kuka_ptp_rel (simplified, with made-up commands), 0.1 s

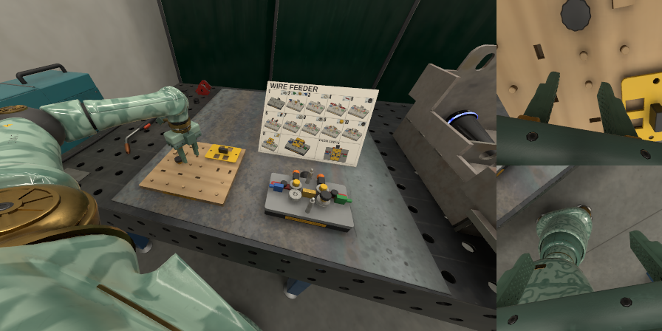R joints 135 50 -89 124 -98 126 -147, 334 -195 333, 0 0 -100, 0 -100 0, 110. L joints 76 85 -74 99 119 -102 -47, 412 505 82, 0 0 -100, 100 -5 0, 45. Torso joints 307. Base. Head 35 44. Camera 145 47 497, 59 41 -70, 57 -82 0

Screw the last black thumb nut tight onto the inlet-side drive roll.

L: PTP_REL {A1 -0.67, A2 0.77, A3 -0.06, A4 -3.06, A5 0.22, A6 0.93, A7 2.65}
